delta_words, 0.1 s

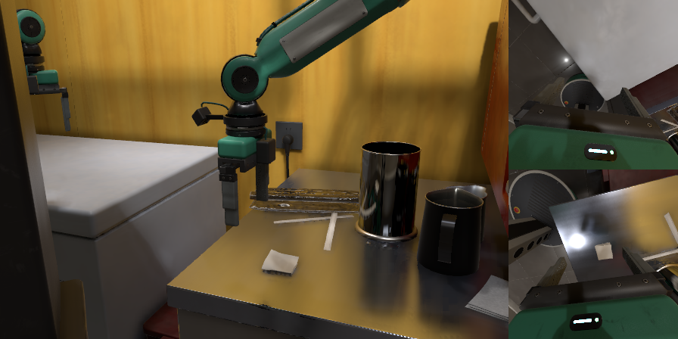R -16 258 687, 0 100 0, 40 0 92, 110. L -478 165 949, 0 100 0, 92 0 38, 110. Camera 376, -1 27 96, 100 2 0

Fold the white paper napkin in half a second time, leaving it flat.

done
